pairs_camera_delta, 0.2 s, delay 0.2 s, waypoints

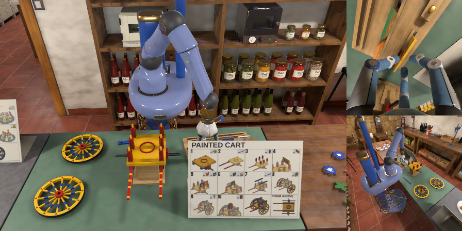R 148 140 1224, 2 80 60, 13 59 -79, 26, tips 0 -21 146, 18 11 146, -18 10 146. Base. Camera 937, -2 -80 -60

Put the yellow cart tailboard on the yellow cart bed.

position x=-2 y=+19 z=+12 rotation rx=+0.0 ry=+0.1 rz=+0.0 grip=-1 thumb thumb_x=+0 thumb_y=+0 thumb_z=+0 index index_x=+0 index_y=+0 index_z=+0 middle middle_x=+0 middle_y=-1 middle_z=+0 | base forward=+0 left=+0 turn_left=+0.0
